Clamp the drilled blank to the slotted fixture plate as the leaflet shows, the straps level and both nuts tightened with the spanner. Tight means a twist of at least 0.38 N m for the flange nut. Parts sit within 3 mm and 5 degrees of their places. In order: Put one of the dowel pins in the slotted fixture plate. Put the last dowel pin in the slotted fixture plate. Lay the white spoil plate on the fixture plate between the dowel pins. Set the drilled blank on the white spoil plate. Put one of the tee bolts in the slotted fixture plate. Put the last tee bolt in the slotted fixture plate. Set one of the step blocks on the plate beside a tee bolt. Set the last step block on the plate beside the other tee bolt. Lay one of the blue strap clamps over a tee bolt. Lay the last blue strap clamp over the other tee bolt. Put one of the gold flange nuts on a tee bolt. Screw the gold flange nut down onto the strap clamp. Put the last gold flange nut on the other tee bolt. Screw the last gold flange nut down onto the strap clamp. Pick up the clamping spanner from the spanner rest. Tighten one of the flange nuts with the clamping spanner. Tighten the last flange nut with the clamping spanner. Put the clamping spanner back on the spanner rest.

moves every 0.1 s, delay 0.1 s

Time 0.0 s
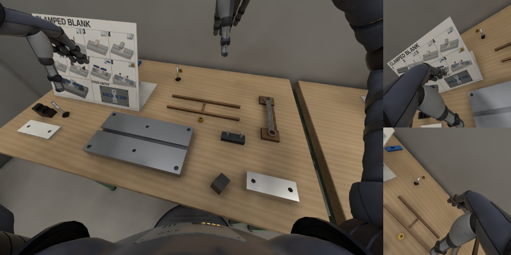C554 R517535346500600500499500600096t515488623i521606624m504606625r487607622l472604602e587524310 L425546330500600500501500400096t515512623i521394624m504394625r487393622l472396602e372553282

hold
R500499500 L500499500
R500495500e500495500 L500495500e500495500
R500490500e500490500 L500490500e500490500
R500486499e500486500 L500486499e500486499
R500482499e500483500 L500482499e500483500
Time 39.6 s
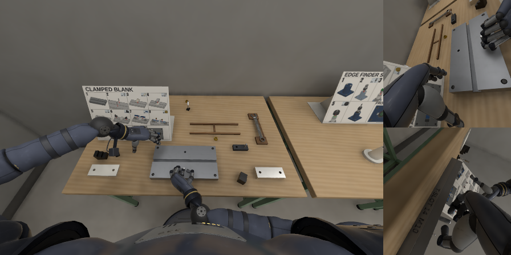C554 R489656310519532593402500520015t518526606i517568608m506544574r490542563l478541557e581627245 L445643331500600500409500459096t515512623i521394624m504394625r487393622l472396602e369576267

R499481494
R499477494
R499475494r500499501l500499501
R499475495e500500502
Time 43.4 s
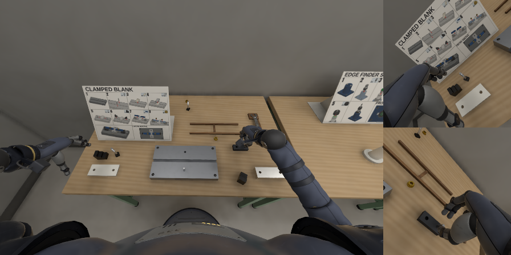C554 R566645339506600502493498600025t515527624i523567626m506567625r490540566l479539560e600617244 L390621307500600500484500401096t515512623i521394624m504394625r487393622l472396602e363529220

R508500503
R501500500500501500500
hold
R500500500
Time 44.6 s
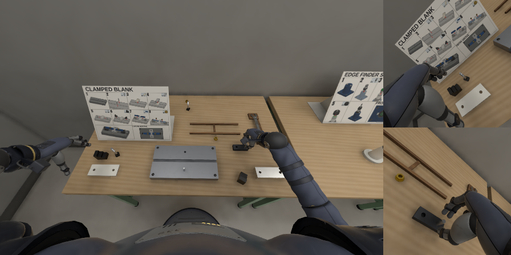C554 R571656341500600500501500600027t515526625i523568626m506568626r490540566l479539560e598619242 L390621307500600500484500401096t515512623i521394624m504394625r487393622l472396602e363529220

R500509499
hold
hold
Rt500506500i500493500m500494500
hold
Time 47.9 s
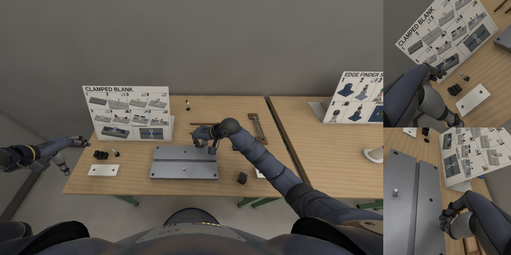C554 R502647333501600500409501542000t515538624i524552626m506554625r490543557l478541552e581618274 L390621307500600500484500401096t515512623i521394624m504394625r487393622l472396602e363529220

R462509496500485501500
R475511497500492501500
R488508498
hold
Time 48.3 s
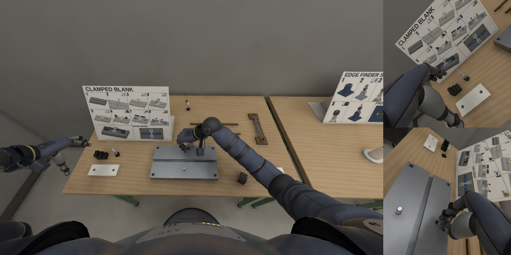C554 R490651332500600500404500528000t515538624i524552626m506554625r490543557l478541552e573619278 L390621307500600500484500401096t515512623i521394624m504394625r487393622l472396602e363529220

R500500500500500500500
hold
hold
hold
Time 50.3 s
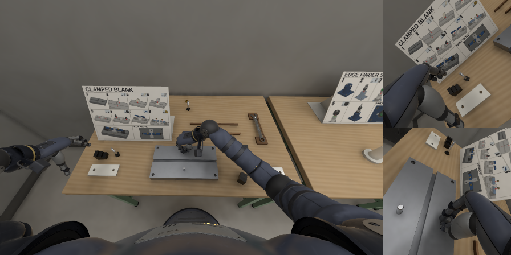C554 R490656332501600496404502528001t515537624i524552625m506554625r490543557l478541552e571620277 L390621307500600500484500401096t515512623i521394624m504394625r487393622l472396602e363529220

Rt500497500i500503500m500503500
Rt500496500i500504500m500504500
Rt500492500i500512500m500509500r500500502l500500502
Rt500491500i500514500m500511500r500500504
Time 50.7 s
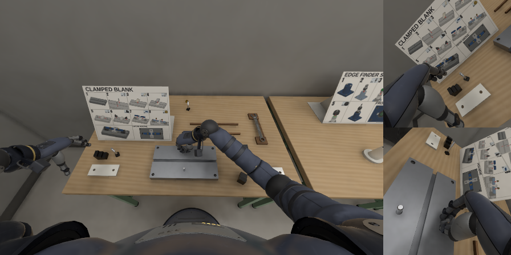C554 R490656332500600496404501528011t515532625i524557625m506560625r490543557l478541552e571620277 L390621307500600500484500401096t515512623i521394624m504394625r487393622l472396602e363529220

Ri500511500r500498506l501498504
Rt500497500i500505500r500499504l501499503
Rm501501500
Rr500500502l500500502
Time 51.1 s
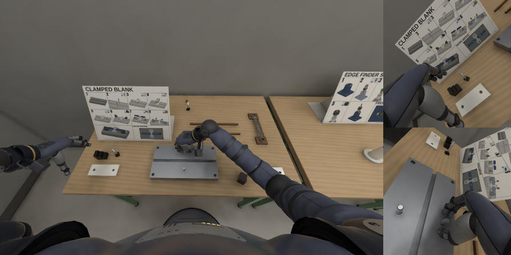C554 R490656332501600496404501528027t515526625i524568625m506568625r490541563l478540557e571620277 L390621307500600500484500401096t515512623i521394624m504394625r487393622l472396602e363529220

Rr500500502
R501494500l500500502
R501484500r500500501
R500479500r500499501
R500481500l501499501
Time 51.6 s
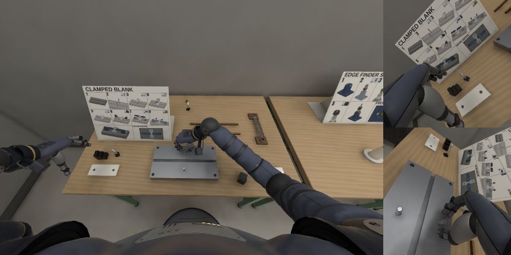C554 R490652332500600497404501528027t515526625i524568625m507568625r490541565l478540558e572619278 L390621307500600500484500401096t515512623i521394624m504394625r487393622l472396602e363529220

R500487500r500499501
hold
hold
hold
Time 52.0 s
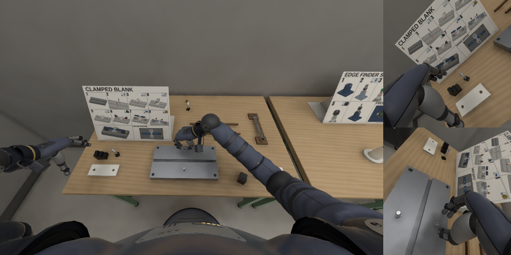C554 R490647332500600496404501528027t515526625i524568625m507568625r490540566l479539559e572618280 L390621307500600500484500401096t515512623i521394624m504394625r487393622l472396602e363529220

hold
Li501500500r500511501l500502501
Li502500500m501500500r500542494l502524507
Lm502500500r502564467l506554496
Li502500500r503552448l507562468
Lr502523455l504538454
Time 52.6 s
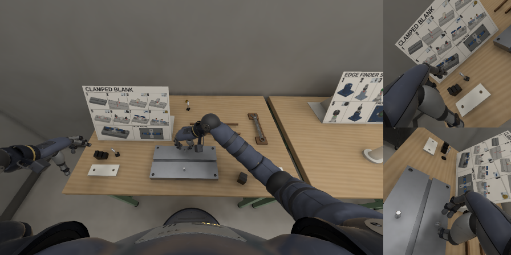C554 R490647332500600496404501528027t515526625i524568625m507568625r490540566l479539559e572618280 L390621307500600500484500401096t515512623i523394624m506394625r489457592l477449598e363529220

Lr501503475l502512463
Ll500499483
Lt500499500i500501500m500501500r500500496l501500495
R512497497500503500500 L500509501500499500500t500491501i500512501m500509500l500500498
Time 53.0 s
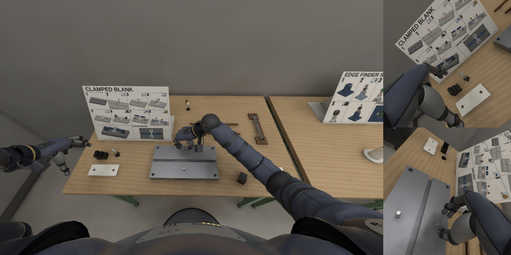C554 R490647332500600496404501528027t515526625i524568625m507568625r490540566l479539559e572618280 L390621307500600500484500401096t515512623i524395624m506394625r490460567l478461561e363529220

R529493494500508500500 L500523503500497500500t500489501i500515501m500512500
R544491491500512500500 L500535505501495500500t500485501i500513500m500512500l500500499
R554489490500515500500 L500543507501494500500t500489500i500505500m500511500
R558487489500516500500 L500546507500494500500t500494500i500504500m500505500
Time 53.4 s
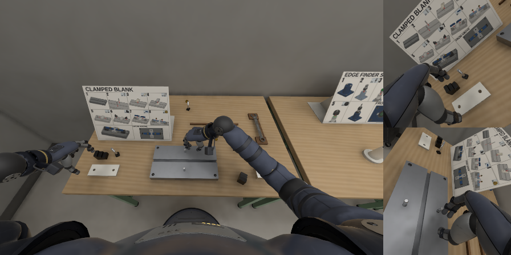C554 R507644329500600497410501543027t515526625i524568625m507568625r490540566l479539559e586618271 L389635309501600500490500401072t515497624i524410625m506408625r490460566l478461560e360539225

R558487488500516500500e542492465 L499544507500494501500t500497500i500502500m500505500
R558487488500516499500e540489464 L499536506501495501500t500494500i500504500m500501500
R558487488500516499500e540484464 L499526504501496500500t500499500i500501500m500502500
R559487488500516500500e540478462 L500515501
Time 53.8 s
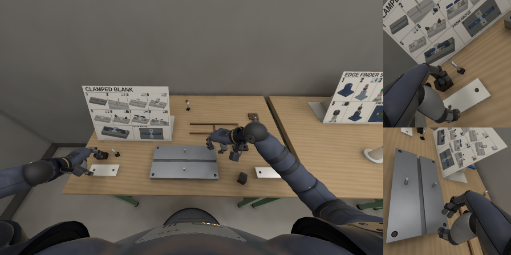C554 R532638323499600498423501563027t515526625i524568625m507568625r490540566l479539559e604613255 L389651311501600501497501400064t515491624i524414625m506412625r490460566l478461560e359549234

R559488488500516500500e538474461 L500506500500499501500i500499500
R559488488500516499500e535469460
R558487489500516499500e532466460
R558487489500516499500e526466458
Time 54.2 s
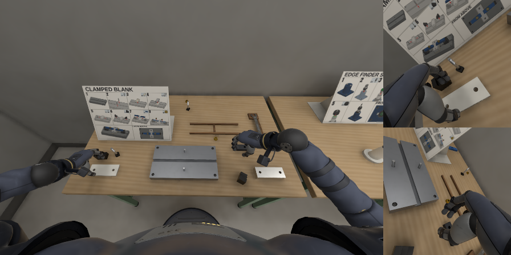C554 R554633319499600499438500578027t515526625i524568625m507568625r490540566l479539559e616604242 L389652312500600501498501400066t515493624i524413625m506413625r490460566l478461560e359550236

R558487489500516499500e517472457
R558487489500516499500e506481457
R558488488500516499500e497491459
R558488488500516499500
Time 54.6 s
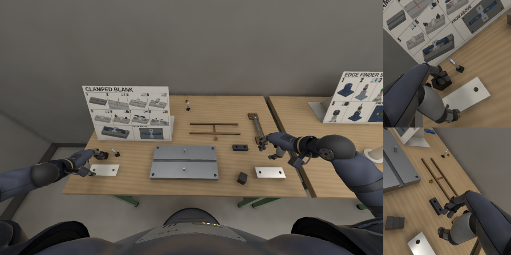C554 R582626313499600500461500592027t515526625i524568625m507568625r490540566l479539559e622591219 L389652311500600501498501400066t515493624i524413625m506413625r490460566l478461560e359550236

R557489489500516499500
R549491490500514499500
R537493492500510500500
R522496496499506500500
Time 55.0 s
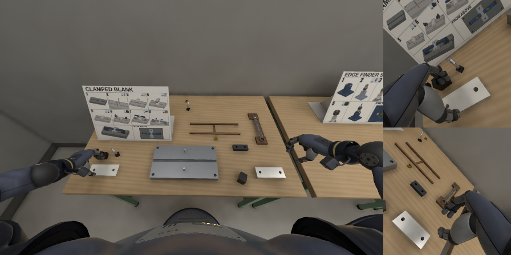C554 R602622309499600501480499598027t515526625i524568625m507568625r490540566l479539559e618592209 L389652311500600501498501400066t515493624i524413625m506413625r490460566l478461560e359550236

R509499498
hold
hold
L500502500
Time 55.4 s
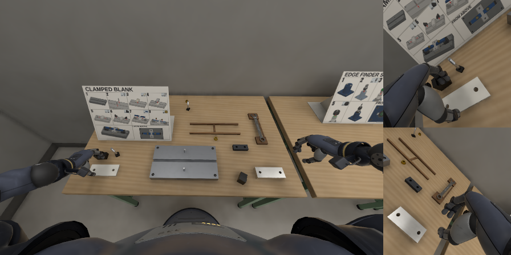C554 R605621309499600500482500598027t515526625i524568625m507568625r490540566l479539559e618592208 L389652311500600501498501400066t515493624i524413625m506413625r490460566l478461560e359550235

L500512499
L501523499
L500525499
L500521500
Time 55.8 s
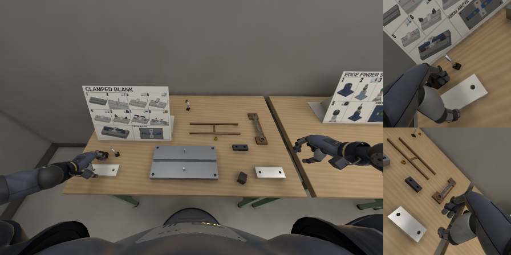C554 R605621309499600500482500598027t515526625i524568625m507568625r490540566l479539559e618592209 L389659311500600501498501400066t515493624i524413625m506413625r490460566l478461560e359552239

L500518499
L500514499
L500508500
hold
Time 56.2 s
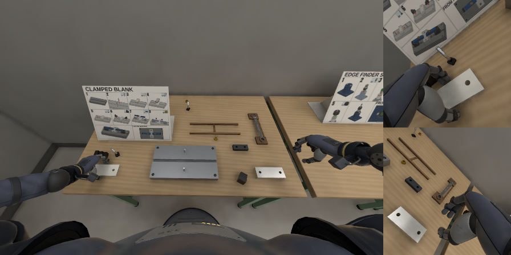C554 R605621309499600500482500598027t515526625i524568625m507568625r490540566l479539559e618592209 L389666311500600501498501400066t515494624i524413625m506414625r490460566l478461560e359556244

Lm501499500
hold
Lt500495500i500504500m501504500
Lt500494500i500505500m500505500
Li500505500
Lt500494500i500505500m500505500
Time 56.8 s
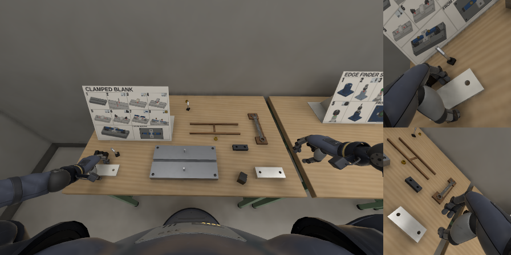C554 R604621309499600500482500598027t515526625i524568625m507568625r490540566l479539559e618592209 L389666311500600501498501400061t515493624i524417625m506417625r490460566l478461560e359556244

Li500505500m500505500
Lt501494500i500505500
Li500505500m500505500
Lt501494500i500505500m500500501
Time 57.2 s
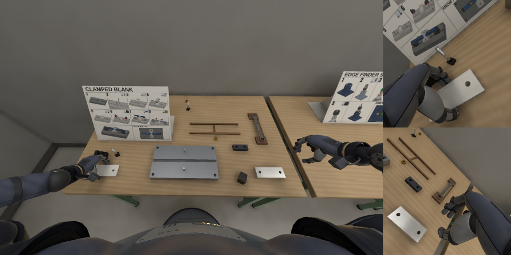C554 R605621309499600500482500598027t515526625i524568625m507568625r490540566l479539559e618592209 L389666311500600501498501400054t515490624i524421625m506421625r490460566l478461560e359556244

Lt500499500i500501500m500499500
Lt501494500i500501500m500502500
Lt501490500i499503500m500504499r500500497l501500497
Lt501489500i499504500m500505499
Lt501489499i499505499m500505499r500500497
Lt501489499i500506499m500505499r500500497l501499497
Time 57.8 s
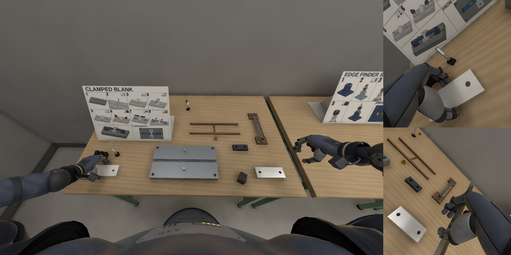C554 R604621309499600500482500598027t515526625i524568625m507568625r490540566l479539559e618592209 L389665311500600501498501400052t514489624i523422626m506422625r490460563l479461557e359556244

hold
L499500500
L499496500r500499497l500500498
L500491500
R500500500 L501486501
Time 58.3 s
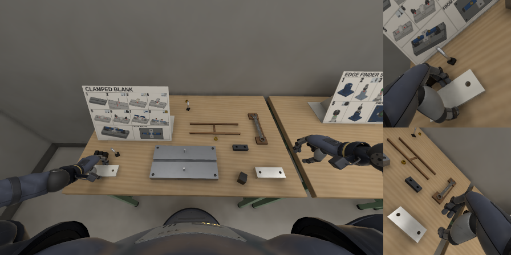C554 R605621309499600500482500598027t515526625i524568625m507568625r490540566l479539559e618592208 L389664311500600500498500400052t515489624i524422625m507422625r490459559l479460554e359555242

L500486500r500499498l500499498
L500492500
L501497500500500499500
Lr499499498l500499499
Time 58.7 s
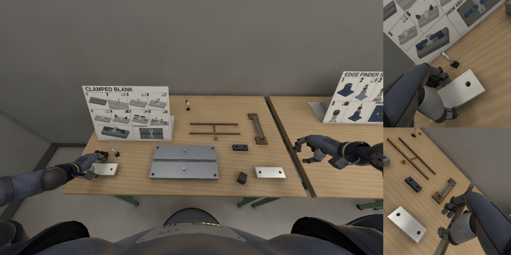C554 R605621309499600500482500598027t515526625i524568625m507568625r490540566l479539559e618592209 L389660311500600501498501400052t515489624i524422625m507422625r490458557l479459552e359554241

L499500500
L500498500
L503491500500501500500
L508484500500504500500
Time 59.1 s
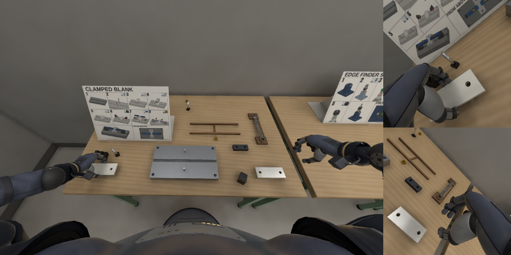C554 R605621309499600500482500598027t515526625i524568625m507568625r490540566l479539559e618592208 L389660311500600501498501400052t515489624i524422625m507422625r490458556l478458551e359553240

L518485501500508500500
L527490503500512500500
L535494504500517500500
L540496504500521500500
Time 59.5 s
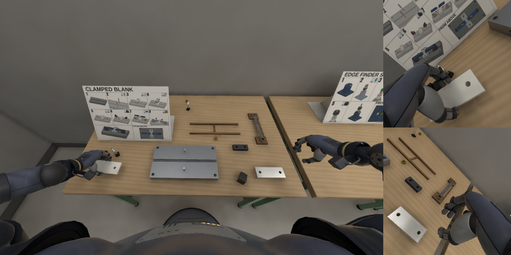C554 R605621309499600500482500598027t515526625i524568625m507568625r490540566l479539559e618592209 L400654312500600501480501402052t515489624i524422625m507422625r490458556l478458551e359553240

L544497504500522500500
L547496504500521500500
L548496505500521500500e503510526
L548496505501521500500
